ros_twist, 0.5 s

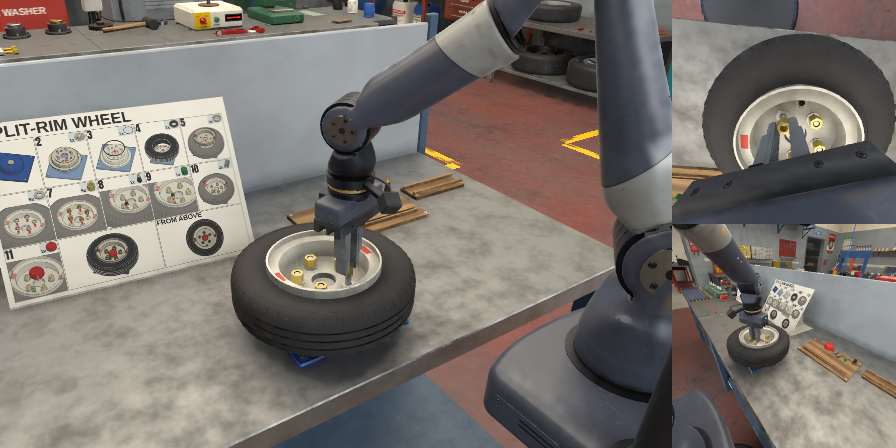R 394 234 105, 0 0 -100, -36 93 0, 16. Base. Camera -202 661 573, 73 -49 -48, -55 -83 2

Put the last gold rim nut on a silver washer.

twist: {linear: {x: 0.000, y: 0.001, z: -0.028}, angular: {x: 0.00, y: 0.00, z: 0.00}}
gripper: {position: 0.000}
cmd_vel: {linear: {x: 0.000, y: 0.000}, angular: {z: 0.000}}
